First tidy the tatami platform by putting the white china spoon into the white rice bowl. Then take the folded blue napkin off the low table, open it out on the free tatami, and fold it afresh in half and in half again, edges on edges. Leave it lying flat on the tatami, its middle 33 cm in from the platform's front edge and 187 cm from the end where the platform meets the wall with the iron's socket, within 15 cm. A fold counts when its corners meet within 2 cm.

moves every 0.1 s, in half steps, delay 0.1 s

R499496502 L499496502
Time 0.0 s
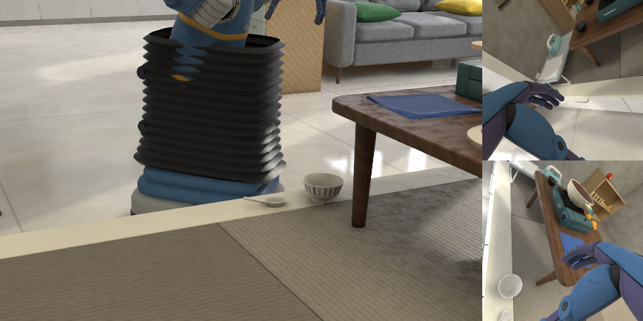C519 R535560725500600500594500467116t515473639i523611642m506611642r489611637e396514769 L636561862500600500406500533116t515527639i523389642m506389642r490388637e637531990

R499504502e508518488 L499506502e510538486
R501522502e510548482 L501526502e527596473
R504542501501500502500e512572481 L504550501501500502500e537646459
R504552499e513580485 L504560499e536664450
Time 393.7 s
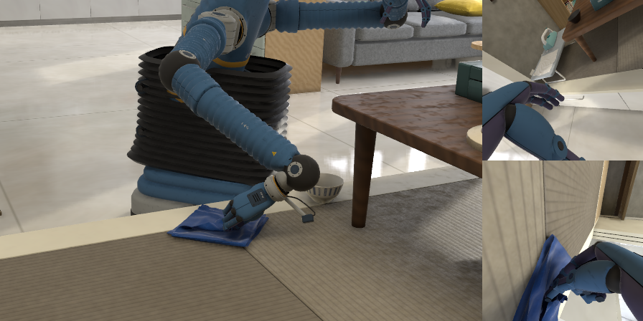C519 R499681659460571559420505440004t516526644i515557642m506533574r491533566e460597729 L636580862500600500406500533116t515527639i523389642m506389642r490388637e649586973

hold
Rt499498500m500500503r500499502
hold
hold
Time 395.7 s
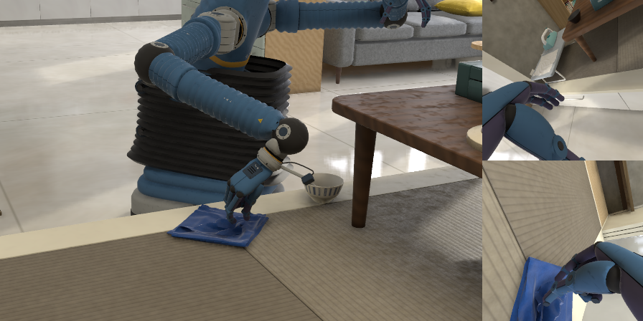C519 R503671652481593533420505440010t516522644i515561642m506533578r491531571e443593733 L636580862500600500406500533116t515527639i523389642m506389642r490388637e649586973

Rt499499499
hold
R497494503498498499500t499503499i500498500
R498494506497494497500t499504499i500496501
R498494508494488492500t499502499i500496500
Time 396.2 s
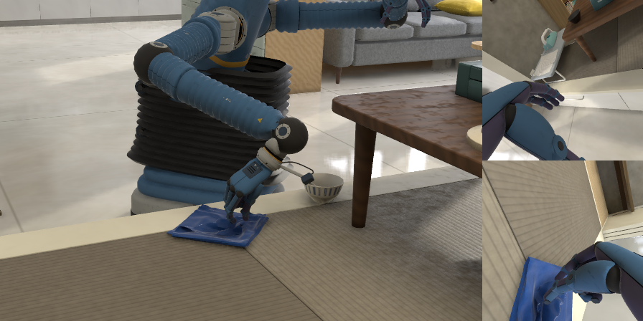C519 R503671652481593532421505439006t516526644i515561642m506534580r491531571e442593733 L636580862500600500406500533116t515527639i523389642m506389642r490388637e649586973

R497492511491480489500t499500499i500498500
R493492515489474486500i500497500
R495492517488472486500
R495492517488472484500e443500522
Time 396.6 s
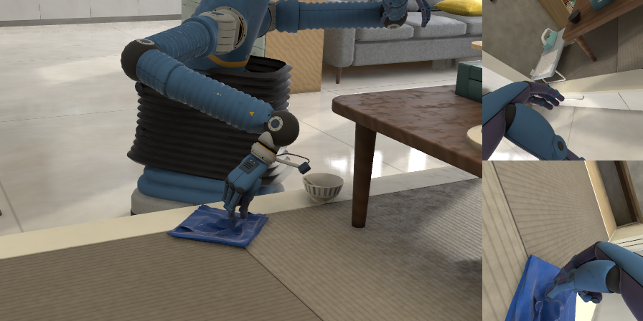C519 R503671654485596523432507427001t517530644i516557643m506535580r491531571e433592736 L636580862500600500406500533116t515527639i523389642m506389642r490388637e649586973

R495490517488472484500e445504523
R493492517488470484500
R495492517488470484500
R491498516490472484500
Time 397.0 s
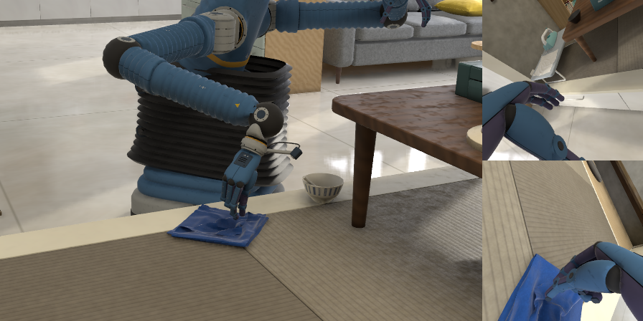C519 R502670657491599512450506414001t517530644i516556643m506535580r491531571e420591742 L636580862500600500406500533116t515527639i523389642m506389642r490388637e649586973

R493502517491472483500
R491504516491472481500
R492504514493472481500
R492504514493472481500
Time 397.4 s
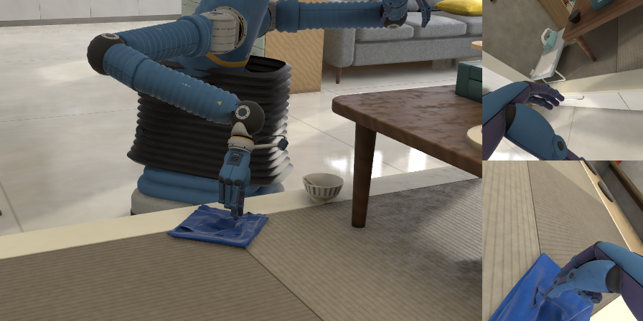C519 R501671659502600505469505405001t517530644i516556643m506535580r491531571e408590749 L636580862500600500406500533116t515527639i523389642m506389642r490388637e649586973

R491506516493472481500
R489508515493472481500e457510533
R492506514491472481500
R493506510493476483500
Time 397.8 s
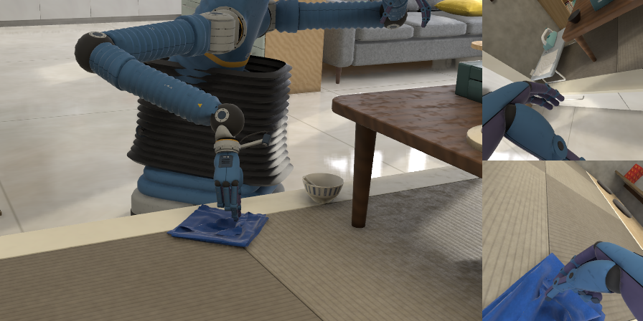C519 R500674662514599501490503401001t517530644i516556643m506535580r491531571e398591756 L636580862500600500406500533116t515527639i523389642m506389642r490388637e649586973

R493502508495482488500
R496498505498490493500
hold
hold
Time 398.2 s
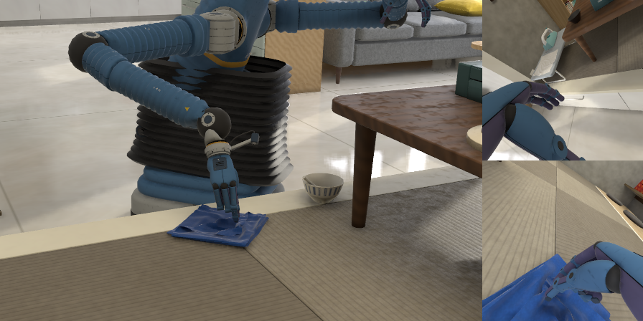C519 R500675663521598500502500400001t517530644i516556643m506535580r491531571e393592760 L636580862500600500406500533116t515527639i523389642m506389642r490388637e649586973

hold
R498498499500496500500
R497500497502490501500
R497504495502482499500
R498506493502474499500
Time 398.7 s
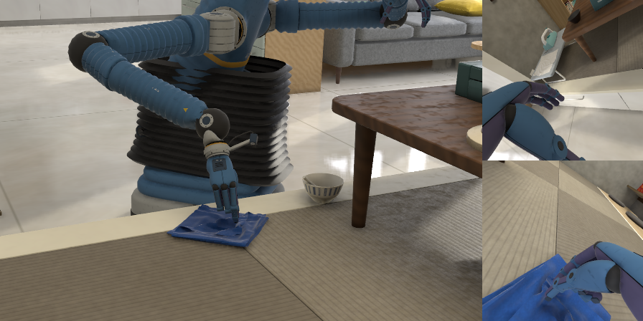C519 R500675663520598501505500400001t517530644i516556643m506535580r491531571e393591760 L636580862500600500406500533116t515527639i523389642m506389642r490388637e649586973

R497510491502472501500e514500488
R497512491502474501500e514502488
R497516495502482499500m500500502
R498516499
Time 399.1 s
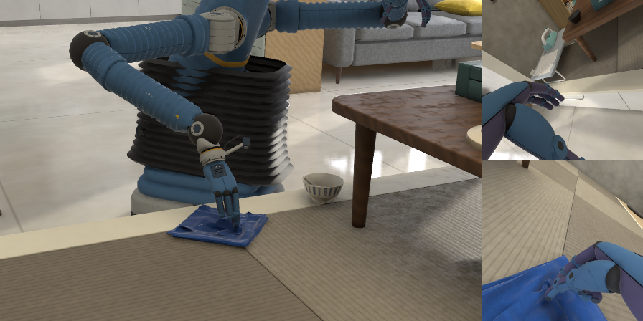C519 R499678661519598507524502403001t517530644i516556643m506535580r491531571e394591759 L636580862500600500406500533116t515527639i523389642m506389642r490388637e649586973

R500512500500498500500
R500506500m500500501
R499500502
hold
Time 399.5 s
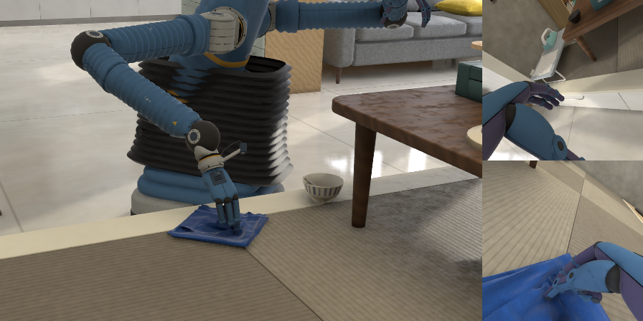C519 R499682661519598509527503404000t517530644i516556643m506535581r491531571e395590758 L636580862500600500406500533116t515527639i523389642m506389642r490388637e649586973

Rt498497500
Rt497497500m501500500
Rt497497500
Rt497498500i499499499
Rt497498500
R499498502
hold
hold
Rt497498500
hold
Rt496498500
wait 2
R500500500502494501500t496495500i500503501
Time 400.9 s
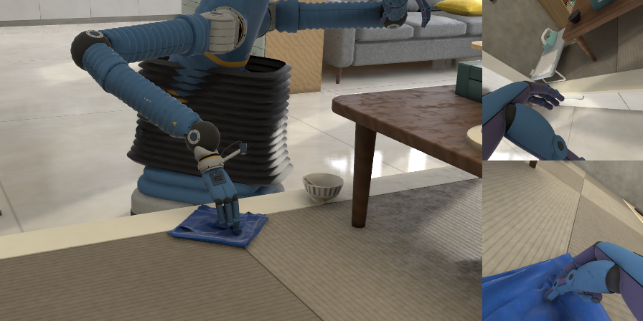C519 R499682661519598509527503404002t515528644i515555642m507534581r491531571e395590758 L636580862500600500406500533116t515527639i523389642m506389642r490388637e649586973

R503500497502488501500t496491500i500507501
R504500495502486501500t496486499i500510500
R504500495502486501500t496481499i500513500
R504500495502490501500t496482498i500512500
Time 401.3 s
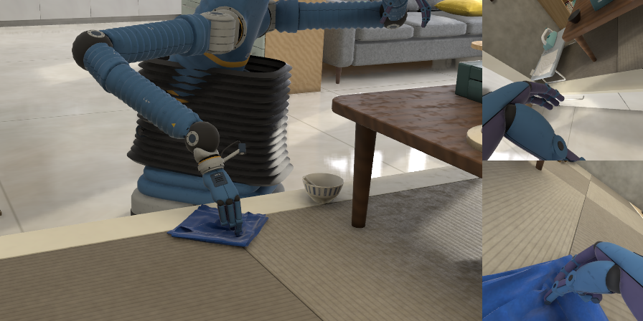C519 R500682660518598511533504406009t515523645i515561642m506533581r491531571e396590757 L636580862500600500406500533116t515527639i523389642m506389642r490388637e649586973

R502500494500494500500t496484498i500510500
R501498496500496500500t496486498i500509501m500502500
R503498497
R504498495t499503501i500500501m501502499
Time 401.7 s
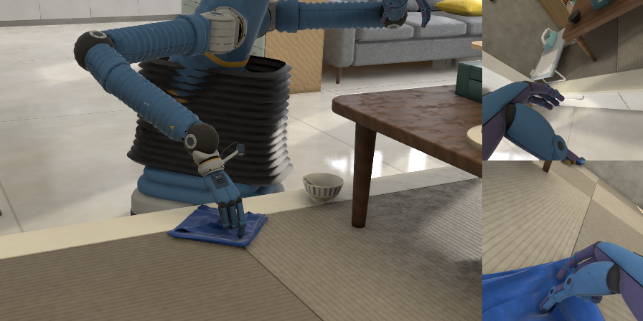C519 R500682659518598513538506408025t515510644i515569641m506532581r491531571e398590756 L636580862500600500406500533116t515527639i523389642m506389642r490388637e649586973

Rt501521502i501487498m501501497r500501497
R501500498t502535501i502475492m501500496r500500496
Rt502541498i503469488m500500496r500500496
Rt500530498i501483494m500500496r500501496
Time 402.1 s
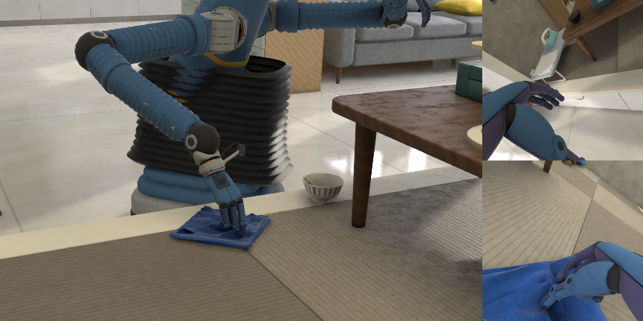C519 R501682658518598513539506408009t516521645i517557638m506535580r491532568e398590755 L636580862500600500406500533116t515527639i523389642m506389642r490388637e649586973

Rt499515498i500495501m500500496r500501496
Rt498507498i499500502m501500496r500501497
Rt498503499i499501502m501500496r500501497
R498500499t498502499i499501502m500500496r500501497
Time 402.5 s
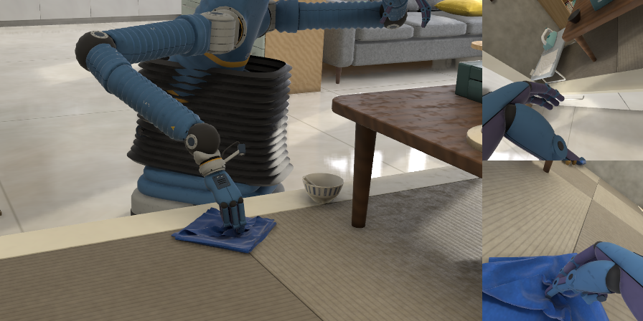C519 R501682658517598514539506408000t517533645i517550638m506536577r491533563e399590755 L636580862500600500406500533116t515527639i523389642m506389642r490388637e649586973

Rt498501500m500500496r500501497
Rr500501498
Ri500500501m500500496r500501500
Rt498500500i500501501m500500497r500500502
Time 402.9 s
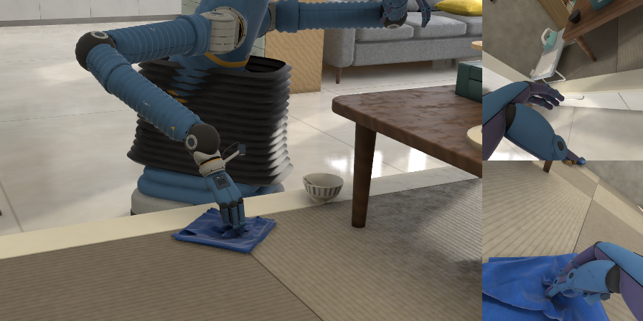C519 R501682658518598513539506408000t517533645i516551640m506537574r491534559e399590755 L636580862500600500406500533116t515527639i523389642m506389642r490388637e649586973

R499498502t498495500i499505501m500499501r500498505
R499494502t498489500i499510501m500498505r500497508
R498490501t498488500i499510501m500499503r500498508
R498488501t498489500m500500503r500499506
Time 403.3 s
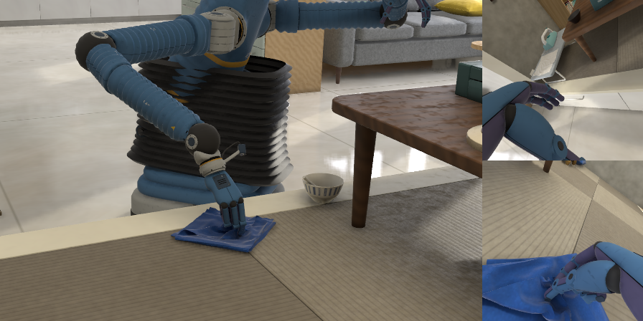C519 R501682658517598513539506408006t517526645i515559641m506535576r491532566e399590755 L636580862500600500406500533116t515527639i523389642m506389642r490388637e649586973

R499488502m500500503
R499490502t498498499
hold
Rt499501500m501500502
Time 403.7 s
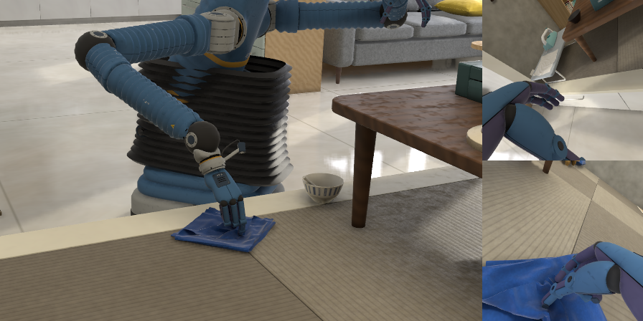C519 R501681658517598513539506408014t516519644i515563642m506534578r491531571e398590756 L636580862500600500406500533116t515527639i523389642m506389642r490388637e649586973

hold
hold
Rm500500502
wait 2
R499492502
R499488502
R499480502e506508495
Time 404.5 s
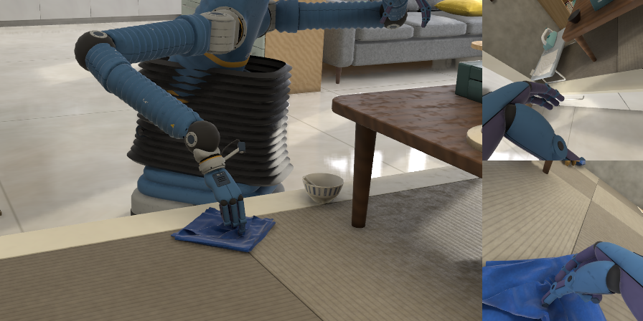C519 R501680658517598513539506408013t517520645i515563642m506534579r491531571e398590756 L636580862500600500406500533116t515527639i523389642m506389642r490388637e649586973

R500476500
R500480500
R499486502
hold
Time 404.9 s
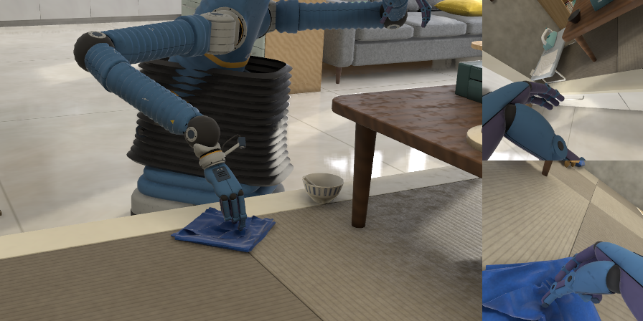C519 R501677658517598513539505408013t517520645i515563642m506534579r491531571e397591756 L636580862500600500406500533116t515527639i523389642m506389642r490388637e649586973

R499494502
hold
hold
R500496506496498501500t498501500i500499500
R500496508491498502500t498504499i500495500
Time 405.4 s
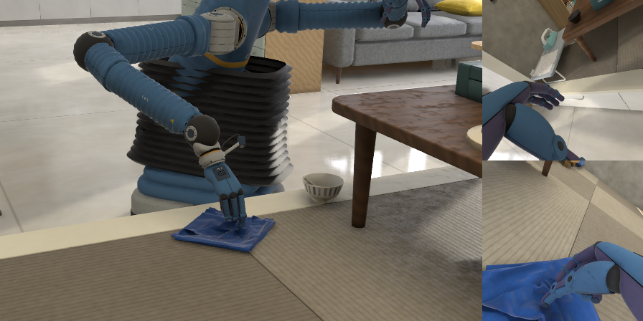C519 R501677658517598513539505408013t517520645i515563642m506534579r491531571e397590757 L636580862500600500406500533116t515527639i523389642m506389642r490388637e649586973

R499496510491498502500
R499496510491498502500t498505500i500495500
Rt498501500i500499500
Rt499504500i500496499m501500500r500501498
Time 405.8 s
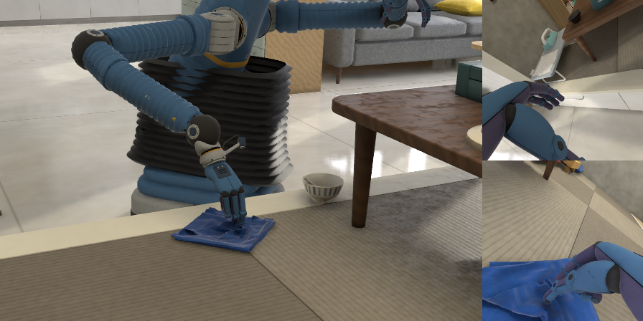C519 R501677660516598507540500408006t516525644i515558642m506534579r491531571e395590758 L636580862500600500406500533116t515527639i523389642m506389642r490388637e649586973

Rt499501499i500498500m500500502r500501500
Rt499500499i500499500r500500501
Rt499504499i500496499m500500501r500500499
Rt499501499i500499500m500500503r500499500
Rt499503499i500497499m500500502r500500499
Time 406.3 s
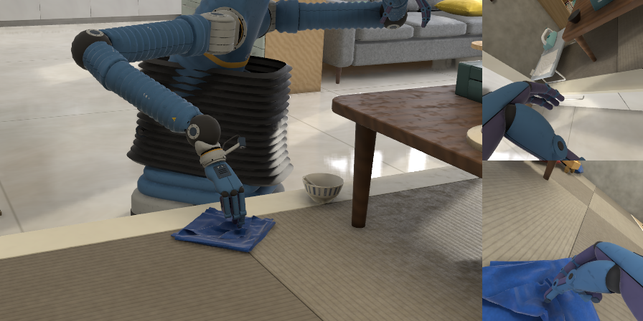C519 R501677660516598507540500408003t517528644i515556642m506535579r491532570e395590758 L636580862500600500406500533116t515527639i523389642m506389642r490388637e649586973

Rt499498499i500500501m500499503r500500501
R498498501t498497499
R498504499
R500510500
